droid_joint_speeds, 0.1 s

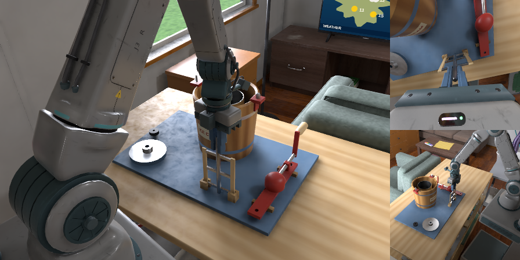R joints -1 31 15 120 -15 31 28, 477 102 173, 0 0 -100, 0 -100 0, 12. Torso joints 580. Base. Camera -44 -383 705, 56 61 -56, 71 -70 -5

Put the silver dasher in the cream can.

[0.13, -0.35, 0.15, 0.00, 0.16, 0.34, -0.13, 1.00, 0.001, 0.000, 0.000, 0.00]
